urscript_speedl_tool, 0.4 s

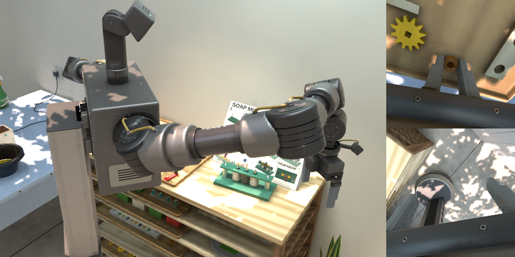R 354 656 869, 0 100 0, 30 0 -95, 110. L -444 1004 1794, 0 100 0, -48 0 -88, 23. Base. Camera 1029, 1 47 88, 100 -2 0

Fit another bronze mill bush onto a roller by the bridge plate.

speedl(in_tool([0.000, 0.000, 0.000, 0.00, 0.00, 0.00]), a=5) # right
rq_move(0) # right
speedl(in_tool([0.000, -0.001, -0.017, 0.00, 0.00, 0.00]), a=5) # left
rq_move(225) # left
set_base([0.000, 0.000, 0.000])
